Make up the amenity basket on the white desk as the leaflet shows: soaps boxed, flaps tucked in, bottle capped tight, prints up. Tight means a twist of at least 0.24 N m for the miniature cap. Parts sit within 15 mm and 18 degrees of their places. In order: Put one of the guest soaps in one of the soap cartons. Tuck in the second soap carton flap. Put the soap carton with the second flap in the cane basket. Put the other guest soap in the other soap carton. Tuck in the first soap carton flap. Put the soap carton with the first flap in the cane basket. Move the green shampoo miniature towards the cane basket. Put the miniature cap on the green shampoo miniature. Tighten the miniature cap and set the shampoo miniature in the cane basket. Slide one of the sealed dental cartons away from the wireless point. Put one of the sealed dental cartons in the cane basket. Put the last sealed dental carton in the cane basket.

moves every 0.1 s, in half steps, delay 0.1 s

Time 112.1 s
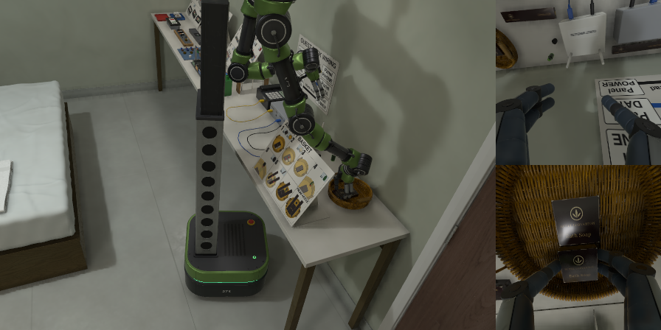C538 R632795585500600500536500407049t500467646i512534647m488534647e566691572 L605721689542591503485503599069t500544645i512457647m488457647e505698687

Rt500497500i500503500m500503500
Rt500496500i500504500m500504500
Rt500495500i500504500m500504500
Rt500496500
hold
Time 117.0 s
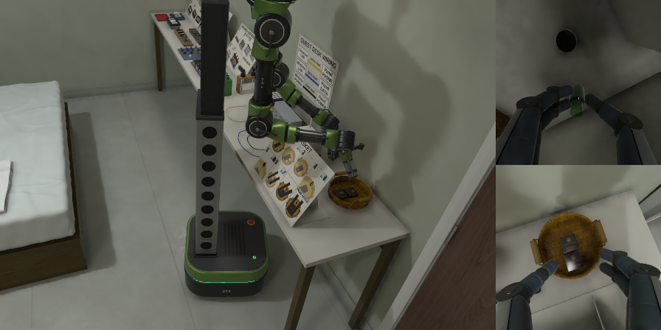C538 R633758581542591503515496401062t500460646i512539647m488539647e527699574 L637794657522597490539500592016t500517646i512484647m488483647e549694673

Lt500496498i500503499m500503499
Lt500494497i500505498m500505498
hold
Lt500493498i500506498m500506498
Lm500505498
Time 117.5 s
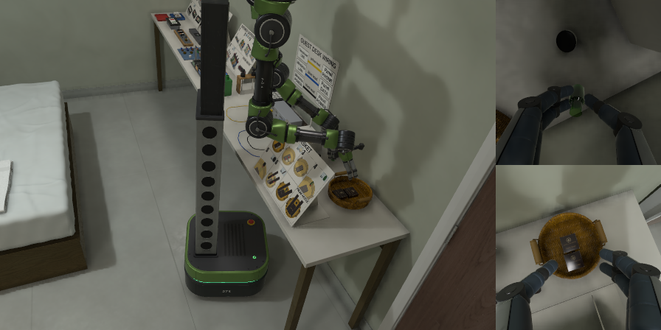C538 R633758581542591503515496401062t500460646i512539647m488539647e527699574 L637794657522597490539500592014t500516645i512485647m488484647e548694673

hold
hold
hold
L500498500
hold
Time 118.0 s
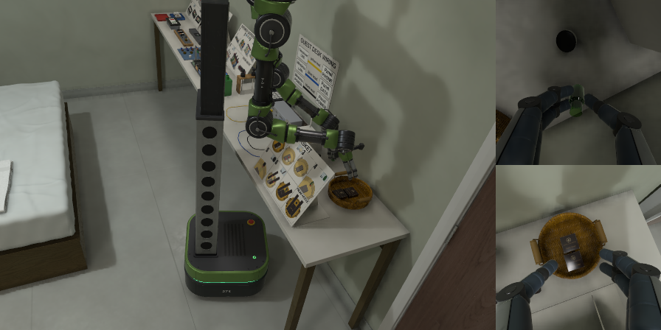C538 R633758581542591503515496401062t500460646i512539647m488539647e527699574 L637794657522597490539500592014t500516645i512485647m488484646e549694673

hold
L496476496
L490454486
L478438456
L464442424
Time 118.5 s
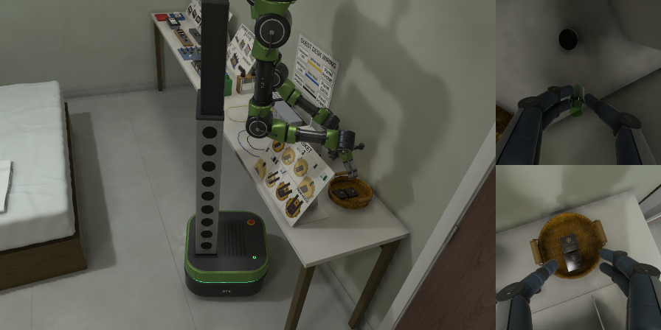C538 R633758581542591503515496401062t500460646i512539647m488539647e527699574 L636790656522597491538500592014t500516645i512485647m488484646e545696674

L454468396
L450500386
L456530398
L466548418
L478550448
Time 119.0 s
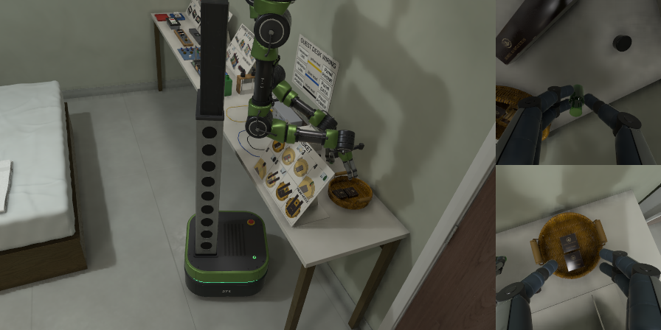C538 R633758581542591503515496401062t500460646i512539647m488539647e527699574 L628786637523597491538500592014t500516645i512485647m488484646e543695669

L488540472
L494524492
hold
L498502502500500500500
hold
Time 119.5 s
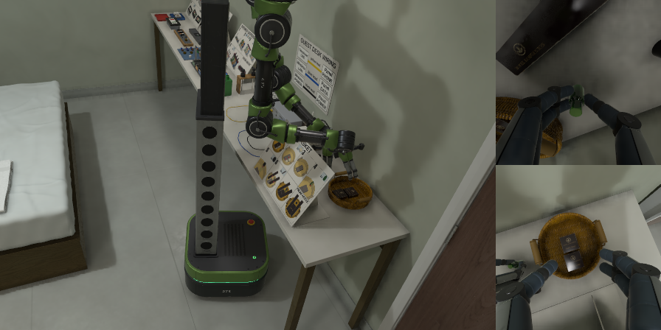C538 R633758581542591503515496401062t500460646i512539647m488539647e527699574 L626794630522597491538500592014t500516645i512485647m488484646e548693663

hold
hold
Lt500495498i500504498m500504499
Lt500501499i500498499m500499499
Lt500508500i500492500m500493500
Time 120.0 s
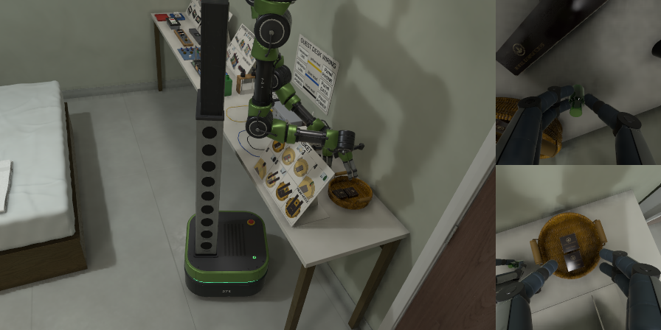C538 R633758581542591503515496401062t500460646i512539647m488539647e527699574 L626794630522597491538500592014t500516645i512485647m488484646e549693663

Lt500510500i500490500m500491500
Lt500509501m500492501
Lt500504500
hold
hold
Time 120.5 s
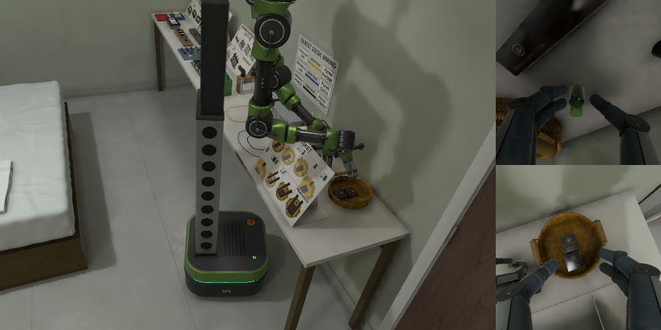C538 R633758581542591503515496401062t500460646i512539647m488539647e527699574 L626794631522597491538500592034t500526645i512475646m488475647e549693663

hold
hold
R488482492500502498500 L498476502
R478464480500506500500 L498450504
R464440466500512500500 L494416506
R452420454500516500500 L490390510
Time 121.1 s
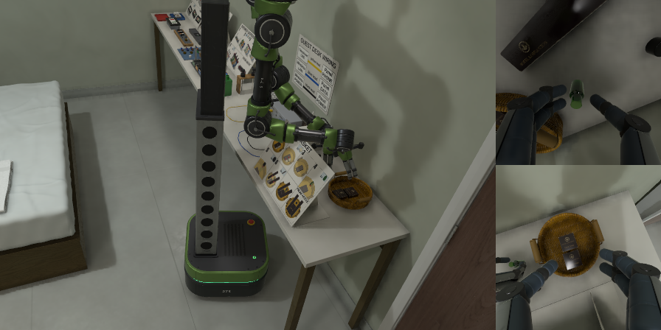C538 R630754578542591502512496401062t500460646i512539647m488539647e523699574 L626788631522597491538500592034t500526645i512475646m488475647e544694666

R446408448500518500500 L486374516
R444404444500520500500 L482368526500498498500
R446406442498520500500 L476374540498494498500
R448408440498520500500 L472382554498490496500
R448412442498518500500 L462398572498486492500
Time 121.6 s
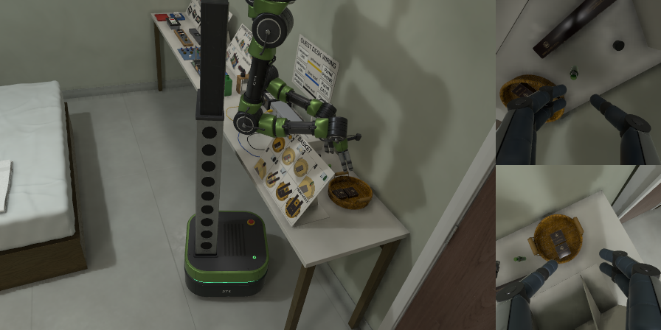C538 R620736568542591497499497400062t500460646i512539647m488539647e516698577 L623764635524597491537500593034t500526645i512475646m488475647e535698673

R450418446500516500500 L450418590496482488500
R458432458500514500500 L438452602494476486500
R470450470 L430484610492474484500
R482472484498506500500 L432516606492472484500
L438536596492474484500
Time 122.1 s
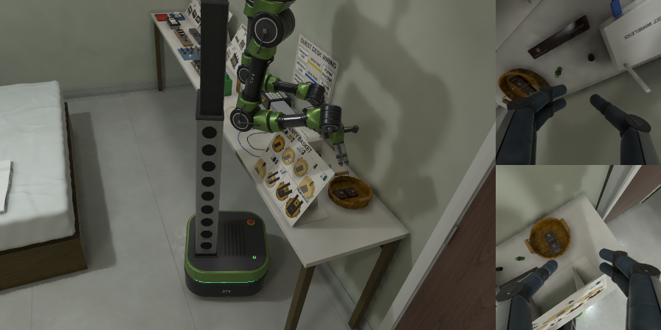C538 R612722558542590493490497401062t500460646i512539647m488539647e513698581 L612752654533594491523502597034t500526645i512475646m488475647e518699686

L454540572494480486500
L468534548496486490500
L484518524
L492508510
hold
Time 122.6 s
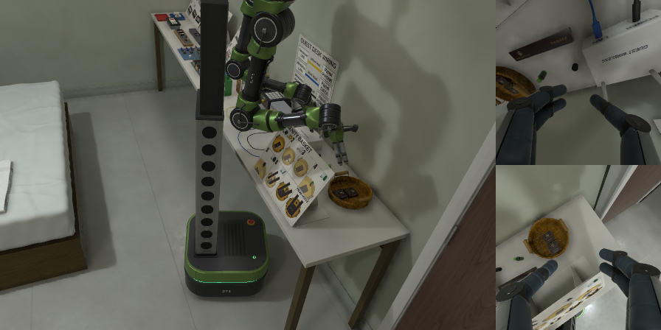C538 R612721557542590492489496401062t500460646i512539647m488539647e513698581 L605758667542591492512504599034t500526645i512475646m488475647e503697693

hold
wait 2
B500502505
B501505513
B501509524
B501513533
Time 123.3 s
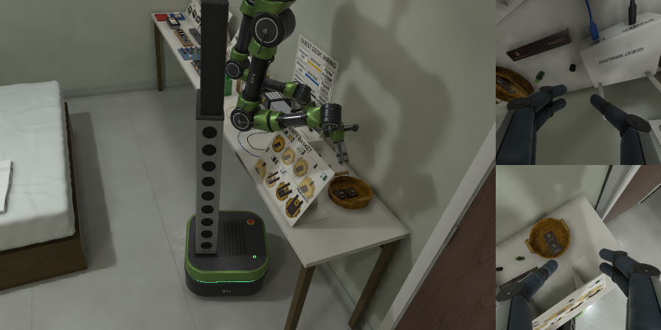C538 R613721561542590493491496400062t500460646i512539647m488539647e515698584 L603758670542591493509504600034t500526645i512475646m488475647e501697695

B502518543
B502521551
B502524559
B502527565
B502529571
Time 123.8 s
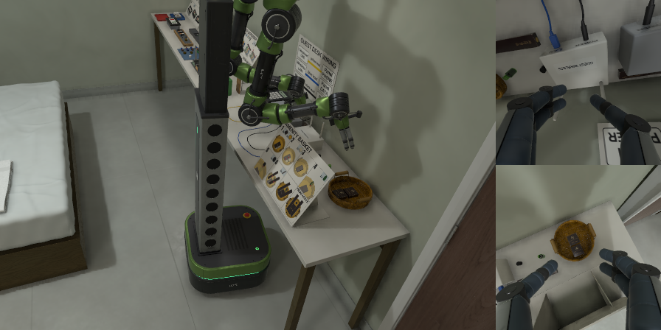C538 R623721593543590500509496400062t500460646i512539647m488539647e523698598 L594758698542591501491504599034t500526645i512475646m488475647e487697704

B502531576
B502532580
B502534582
B501534583
B501534583
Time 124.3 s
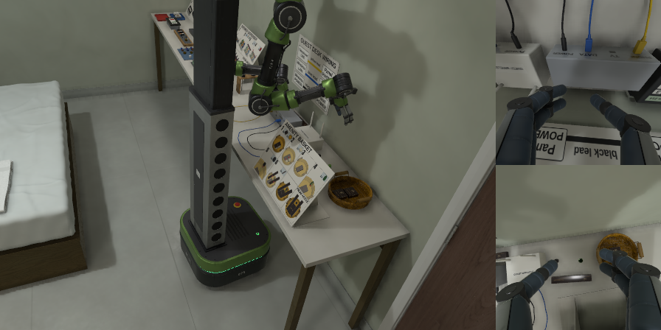C538 R627721645541590512537496407062t500460646i512539647m488539647e529698622 L569758737540591513463504593034t500526645i512475646m488475647e464697713

B501533582
B502532579
B502530574
B502528569
B502526564
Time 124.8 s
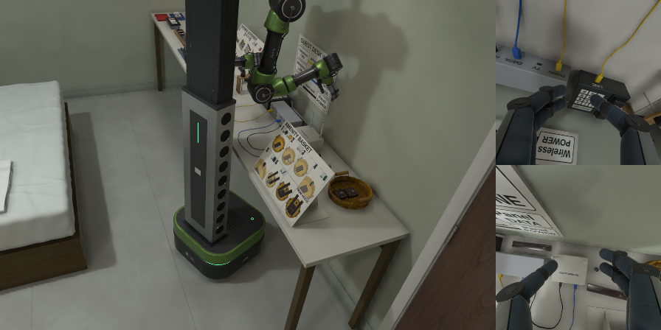C538 R615721696536590523562496422062t500460646i512539647m488539647e528698645 L533758768535591523438504578034t500526645i512475646m488475647e440697714

B502523557
B502520549
B501516540
B501512530
B501508520
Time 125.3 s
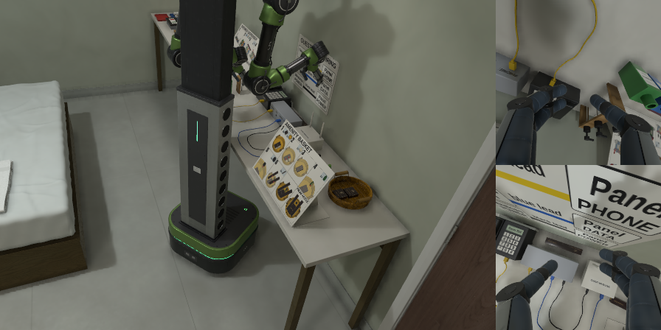C538 R600721726531590530575496434062t500460646i512539647m488539647e525698659 L506758782530591529425504566034t500526645i512475646m488475647e426697712

B501504511
hold
hold
hold
hold
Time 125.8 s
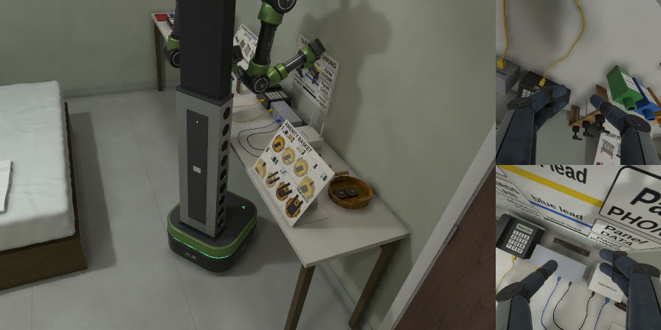C538 R598721730530590531577496437062t500460646i512539647m488539647e524698660 L502758783529591530423504563034t500526645i512475646m488475647e425697712

hold
R497494499t500501500i500499500m500499500
R498476497t500509500i500491500m500491500
R500454493502500496500t500512500i500488500m500488500
R505426475506502491500t500512500i500488500m500488500
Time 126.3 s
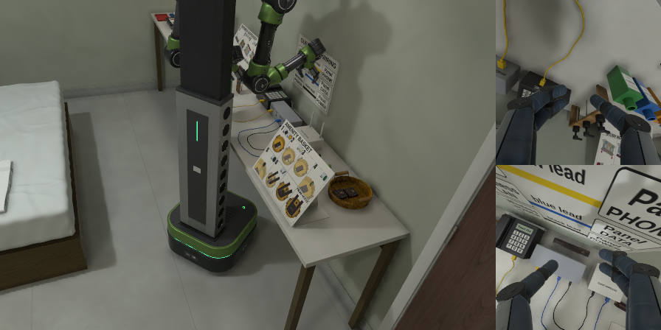C538 R598719730530590531577496437052t500465646i512535647m488535647e525698661 L502758783529591530423504563034t500526645i512475646m488475647e425697712

R511410455509510487500t500503499i500497499m500497499
R517418427511528498500t500507498i500494498m500494498
R521440410510548512500t500502499i500498499m500498499
R524474401510562527500t500505499i500495499m500495499
R527502402507572533500t500507499i500494499m500493499
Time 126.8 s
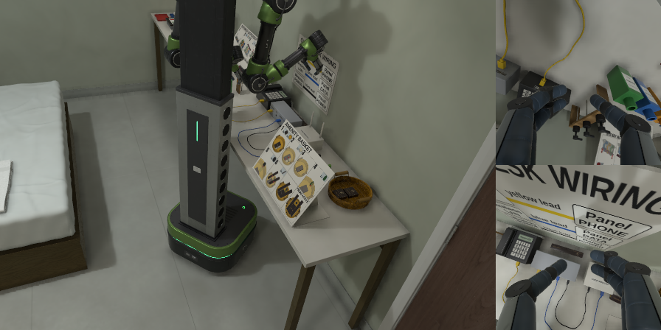C538 R601704718536588531565500424033t500475644i512525646m488525646e522698664 L502758783529591530423504563034t500526645i512475646m488475647e425697712

R528524406507574536500t500509498i500493499m500493499
R525540410505576537500t500499501i500501501m500501501
R525552413504576536500t500494502m500504501
R526562414502578537500i500504501
R524572416499578536500
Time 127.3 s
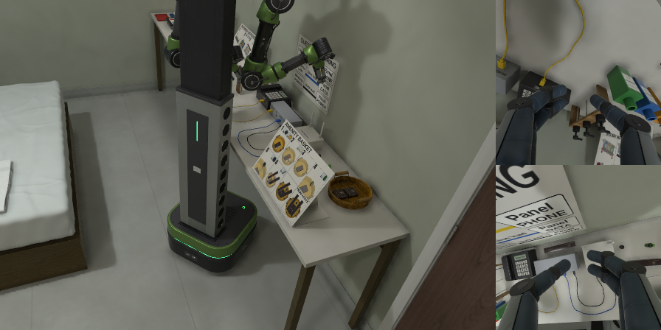C538 R606709700526595520521515403026t500478644i512522646m488522646e518697668 L502758783529591530423504563034t500526645i512475646m488475647e425697712

R524580416498578534500
R524588418496576531500
R525596420495574525500
R525606424494568520500
R523614428492564517500
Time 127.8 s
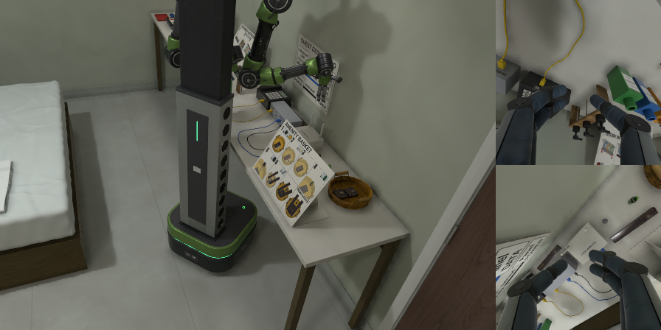C538 R611726683509599510463513408031t500475645i512524646m488524646e518697671 L502758783529591530423504563034t500526645i512475646m488475647e425697712

R519618433491556513500
R515620438489550509500
R513622442492542505500
R513624446493534504500
R514626451495524503500
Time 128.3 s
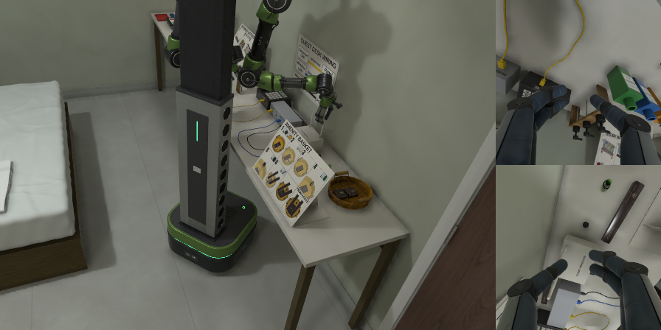C538 R616750669501600503429503430031t500475645i512524646m488524646e518697673 L502758783529591530423504563034t500526645i512475646m488475647e425697712

R512626456494514502500
R509626466
R507618474497502499500
R502594484
R501564490
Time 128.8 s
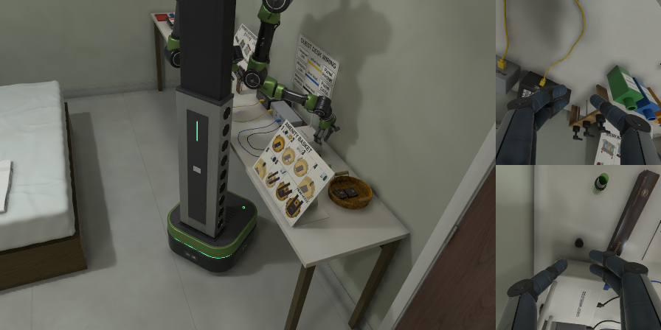C538 R618779660500600500421500438031t500475645i512524646m488524646e526698673 L502758783529591530423504563034t500526645i512475646m488475647e425697712

R498534497
hold
R497504499
hold
hold
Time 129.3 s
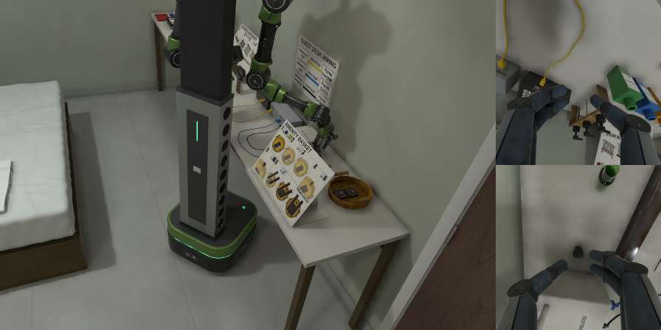C538 R618785660500600500421500438031t500475645i512524646m488524646e528699672 L502758783529591531423504563034t500526645i512475646m488475647e425697712

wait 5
R499516503
R500534504
R500550504
R500556500
R502546499
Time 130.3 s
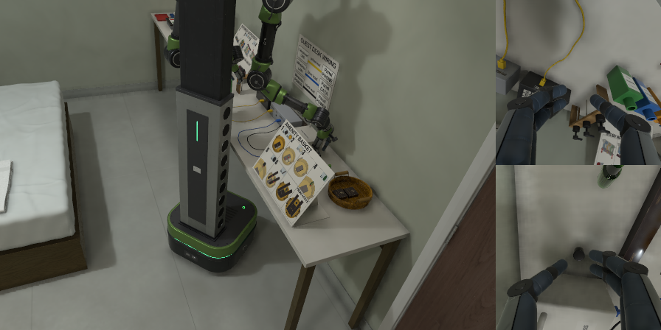C538 R618791660500600500421500438031t500475645i512524646m488524646e530699671 L502758783529591530423504563034t500526645i512475646m488475647e425697712

R502532499
R500516500
hold
hold
R497500499t500504500i500496500m500497500
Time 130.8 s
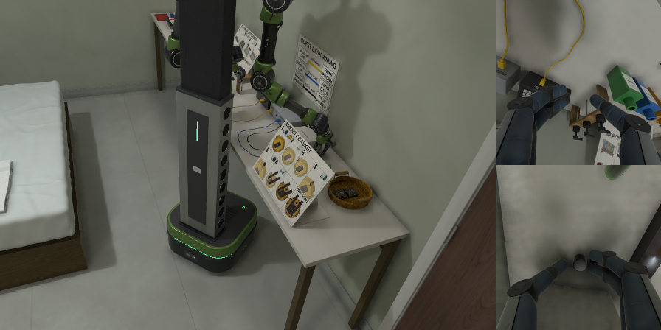C538 R619797660500600500422500438031t500475645i512524646m488524646e533699671 L502758783529591531423504563034t500526645i512475646m488475647e425697712

Rm500496500
Rt500505500i500496500
Rt500505500i500496500m500496500
Rt500505500i500496500m500496500
Rt500505500i500496500m500496500
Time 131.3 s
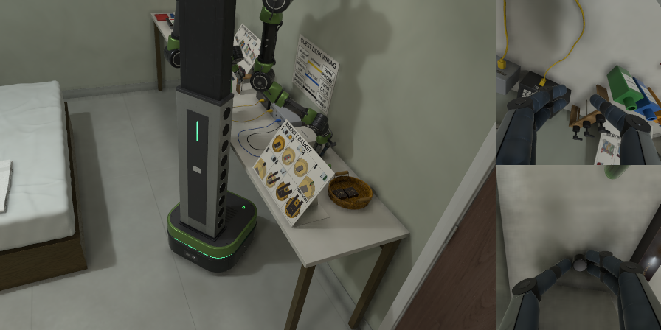C538 R619797660500600500421500438019t500482645i512518646m488518646e533699671 L502758783529591531423504563034t500526645i512475646m488475647e425697712

Rt500505500i500496500m500496500
Rt500505500i500496500m500496500
Rt500501500i500500501m500501500
Rt500503498i500498499m500498499
Rt500504498i500497499m500497499
Rt500505498i500496498m500495499
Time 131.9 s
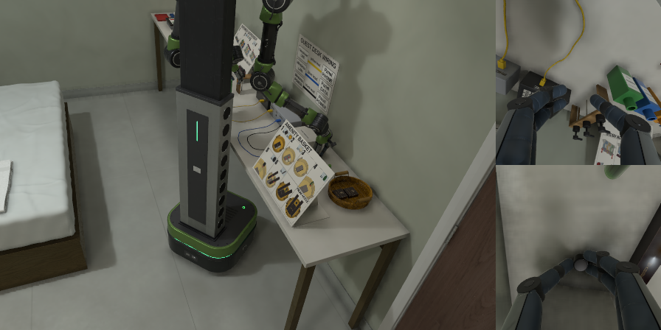C538 R619797660500600500421500438014t500486645i512516647m488517646e532699671 L502758783529591531423504563034t500526645i512475646m488475647e425697712

hold
Rm500496499
hold
R500488496
R501468487
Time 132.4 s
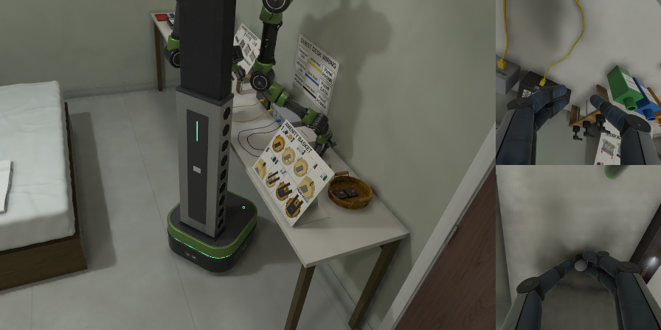C538 R619797660500600500421500438013t500486645i512515646m488516647e533699671 L502758783529591531423504563034t500526645i512475646m488475647e425697712

R503454479500484500500
R505452471500458500500
R507460467499434498500
R507468467498422497500
R507476470497418495500
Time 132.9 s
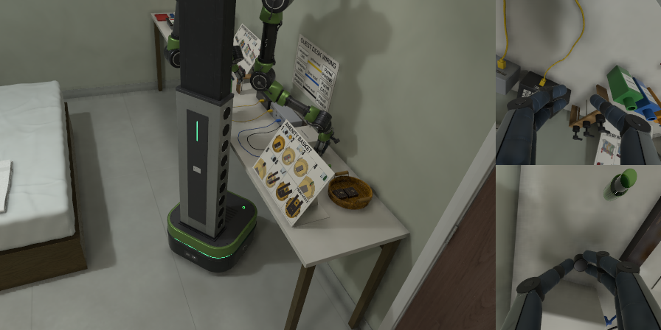C538 R620789656501600500434500425013t500486645i512515646m488516647e534699671 L502758783529591530423504563034t500526645i512475646m488475647e425697712

R504482473496416493500
R503484475493416493500
R502486477491418494500
R500486478488418493500
R502488477488418493500
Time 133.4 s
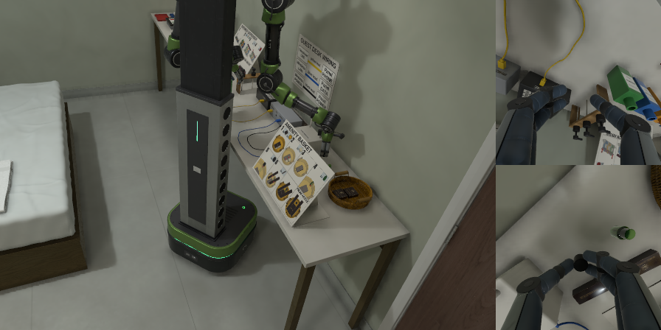C538 R621785650507600497494497400013t500486645i512515646m488516647e543699667 L502758783529591531423504563034t500526645i512475646m488475647e425697712

R503490479488418493500
R505490478488418496500
R503490479487418499500
R503490479487418499500
R501490480487418501500
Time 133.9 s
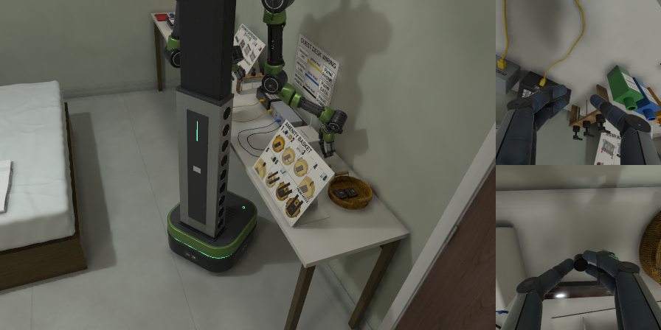C538 R622783646514599494546489412013t500486645i512515646m488516647e547699665 L502758783529591531423504563034t500526645i512475646m488475647e425697712

R500490478487418501500
R502490477487418501500
R502490477488418503500
R502492477486418504500
R503490479486416504500
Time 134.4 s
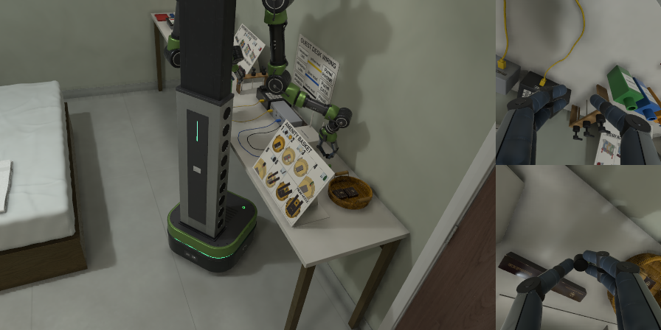C538 R623781640517598495590482460013t500486645i512515646m488516647e552698664 L502758783529591531423504563034t500526645i512475646m488475647e425697712

R505490478486416504500
R504490476487418506500
R503490475488418508500
R503492475489418509500
R504494473491420513500
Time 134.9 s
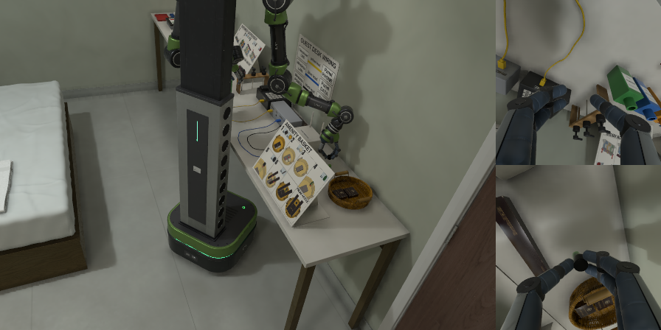C538 R624780636516599496597485520013t500486645i512515646m488516647e553698665 L502758783529591531423504563034t500526645i512475646m488475647e425697712

R506494472496424519500
R507498470499440524500
R508502471502462522500
R506504477502482518500
hold
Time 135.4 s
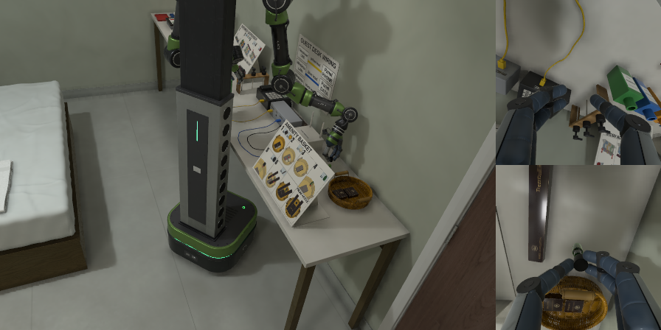C538 R625780630503600500580498560013t500486645i512515646m488516647e559697663 L502758783529591530423504563034t500526645i512475646m488475647e425697712

R498500494500498504500
hold
Rt500504499m500495498
hold
R497500499
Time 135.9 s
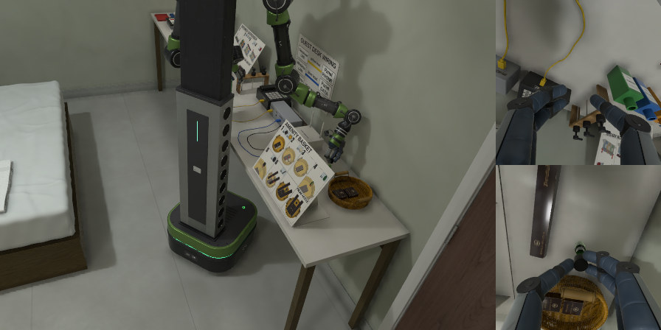C538 R626780629500600500579500562013t500486645i512515646m488516646e561696662 L502758783529591531423504563034t500526645i512475646m488475647e425697712

R497510502
R496522505
R497532507
R498536504
R497530502
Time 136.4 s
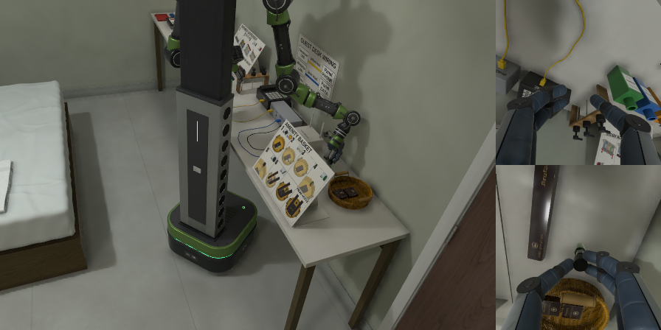C538 R626784629500600500579500562013t500486645i512515646m488515646e562696662 L502758783529591531423504563034t500526645i512475646m488475647e425697712

R497522499
R496514500
hold
Rm500497500
hold
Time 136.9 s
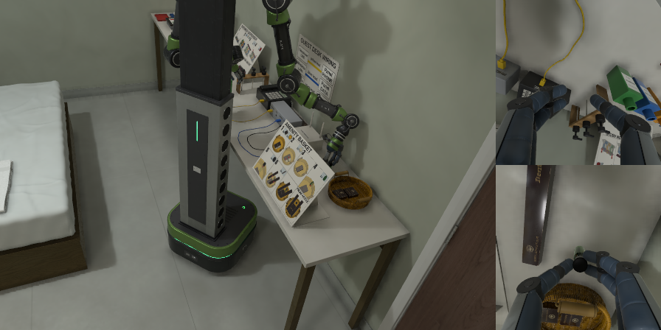C538 R625786630501600500579500562012t500486645i512515646m488515645e563696662 L502758783530591530423504563034t500526645i512475646m488475647e425697712

hold
R497510499t500507498i500495499m500495500
R496512498500508500500t500512495i500492497m500492498
R497512499500546500500t500513495i500491497m500491498
R496512500501590502500t500512495m500490498
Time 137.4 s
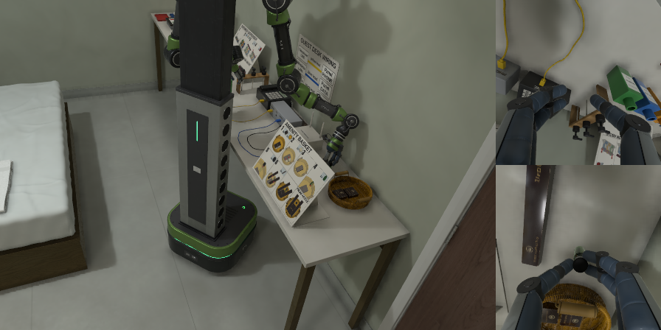C538 R625787630501600500580499560011t500487645i512514646m488515645e564696661 L502758783529591530423504563034t500526645i512475646m488475647e425697712

R497510502503622501500
R497510502504636502500
R496510500504640502500
R494510502504642502500
R495510503504642502500
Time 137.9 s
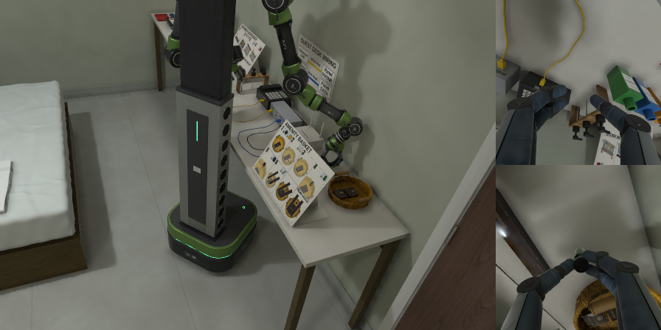C538 R626787630502600499597498477011t500487644i512514646m488516645e571693655 L502758783529591530423504563034t500526645i512475646m488475647e425697712

R493510504504644502500
R496510505504644502500
R496510505506644501500
R498510504504642500500
R498508504504636500500
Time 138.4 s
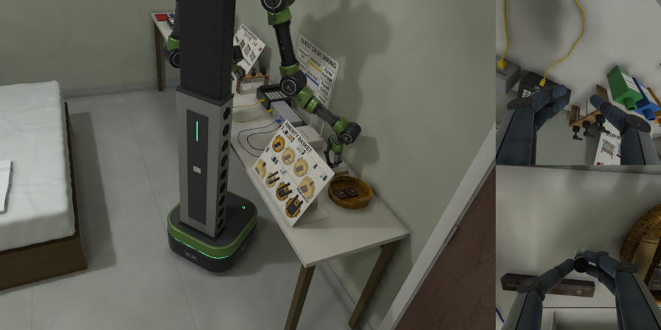C538 R626787630500600498532498405011t500487644i512514646m488516645e563695654 L502758783529591531423504563034t500526645i512475646m488475647e425697712

R497502502504598500500
R497492502503554498500
R497480502
R502466499t500510496i500490496
R498472501
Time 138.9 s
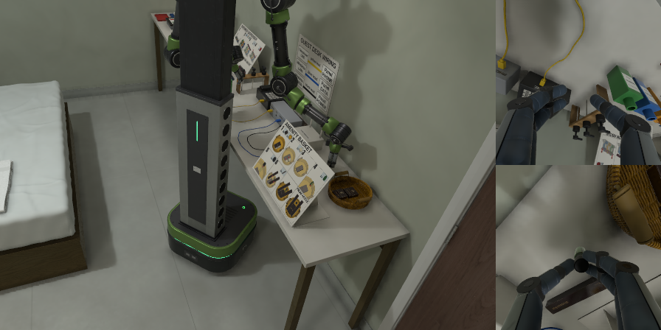C538 R626785631500600500479500402011t500487644i512515646m488516647e555697658 L502758783529591531423504563034t500526645i512475646m488475647e425697712

R497482499
hold
Rm500488496
hold
hold
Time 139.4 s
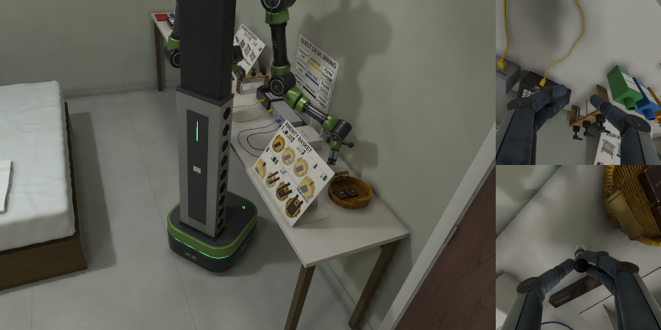C538 R626783631501600500479500402011t500487644i512514646m488516647e555697658 L502758783529591531423504563034t500526645i512475646m488475647e425697712

hold
hold
hold
hold
hold
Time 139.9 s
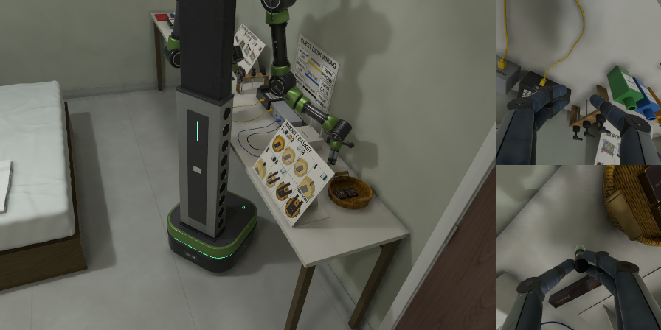C538 R626783631500600500479500402011t500487644i512514646m488516647e555697658 L502758783529591531423504563034t500526645i512475646m488475647e425697712

hold
hold
hold
hold
hold
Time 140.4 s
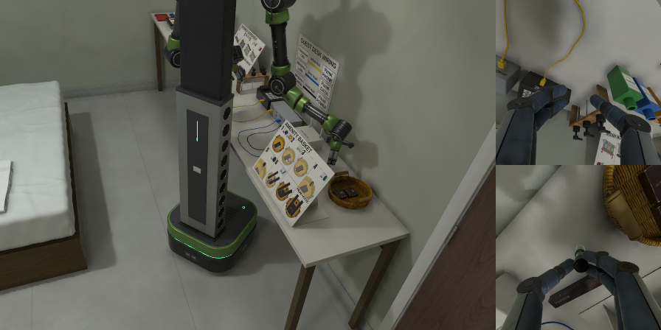C538 R626783631500600500479500402011t500487644i512514646m488516647e555697658 L502758783529591531423504563034t500526645i512475646m488475647e425697712

hold
hold
hold
hold
hold
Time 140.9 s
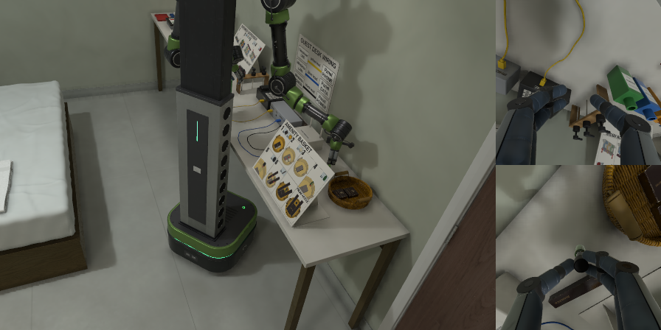C538 R626783631500600500479500402011t500487644i512514646m488516647e555697658 L502758783529591531423504563034t500526645i512475646m488475647e425697712

Rt500510497m500488495
hold
hold
hold
hold
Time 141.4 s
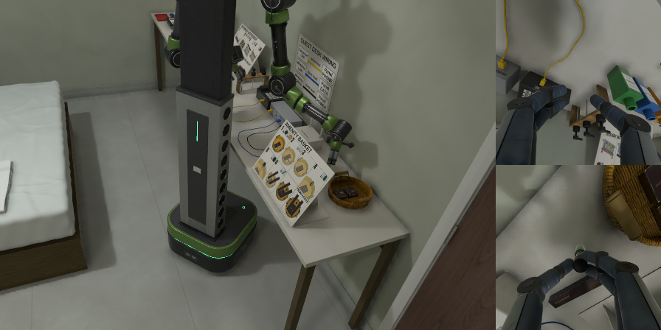C538 R626783631500600500479500402011t500486645i512513646m488515646e555697658 L502758783529591531423504563034t500526645i512475646m488475647e425697712

hold
hold
hold
hold
hold
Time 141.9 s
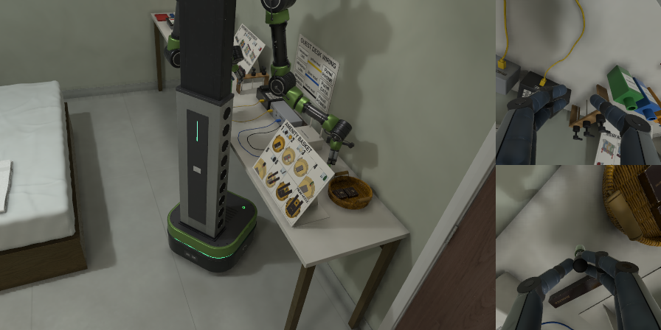C538 R626783631500600500479500402011t500486645i512513646m488515646e555697658 L502758783529591531423504563034t500526645i512475646m488475647e425697712

hold
Ri500492498
hold
hold
hold
